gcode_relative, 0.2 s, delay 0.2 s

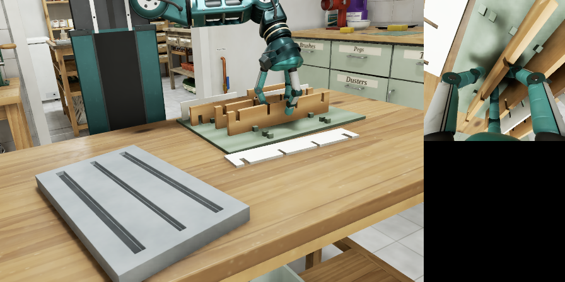R 221 363 53, 0 0 -100, -98 -20 0, 38, tips 0 -28 154, 23 13 153, -24 14 153. Base. Camera 976 -11 289, -90 23 -36, 27 96 -6

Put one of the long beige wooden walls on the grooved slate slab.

G91 G1 X0.0 Y0.0 Z0.0 A0.0 B0.0 C0.0 S33.5
M100 (thumb) 0.0 1.6 0.7
